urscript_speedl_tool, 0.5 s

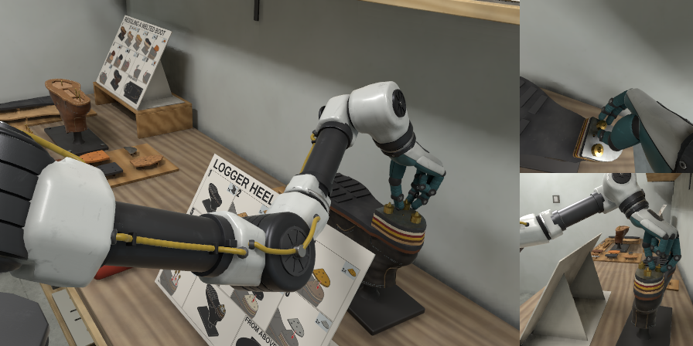R 290 421 763, 1 100 0, 94 0 35, 14, tips 13 31 124, 24 60 125, 6 60 124, -10 42 56, -22 41 51. Base. Camera 658, 2 44 90, 100 -4 0

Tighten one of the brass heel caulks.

speedl(in_tool([-0.001, 0.000, 0.000, 0.00, 0.00, -1.66]), a=5)
rq_move(202)
set_thumb([0.004, -0.003, 0.002])
set_index([0.000, 0.005, 0.002])
set_middle([0.000, 0.004, 0.002])
set_ring([-0.001, -0.002, 0.012])
set_little([-0.001, -0.003, 0.009])
set_base([0.000, 0.000, 0.000])
